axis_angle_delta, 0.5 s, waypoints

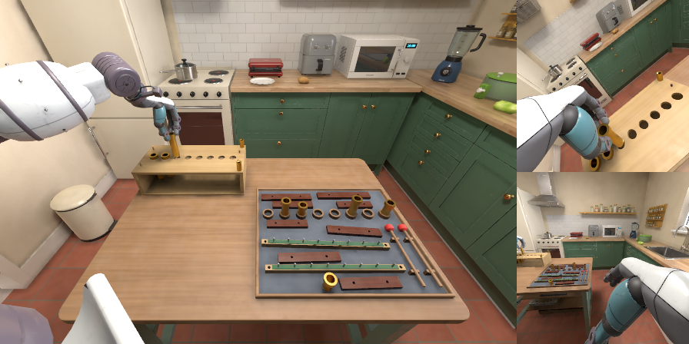R 401 -551 1152, -7 55 -83, 92 35 15, 119, tips 21 -13 152, 30 130 154, 6 130 155. L 520 742 1024, 0 0 -100, -85 -53 0, 22, tips 22 -37 153, 34 -80 154, 9 -79 154. Base. Head 40 38. Camera 211 56 1375, 60 51 -61, 65 -76 0

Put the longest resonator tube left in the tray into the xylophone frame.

right position: -0.1 0.1 0.0; thumb: 0.0 0.0 0.0; index: 0.0 0.0 0.0; middle: 0.0 0.0 0.0
left position: 0.0 0.0 -3.5; rotation: -0.20 -0.46 0.87 0.2; gripper: 0.8; thumb: 0.1 -1.2 -0.3; index: -0.1 0.7 -0.2; middle: 0.0 0.6 -0.2
base: 0.0 0.0 0.0
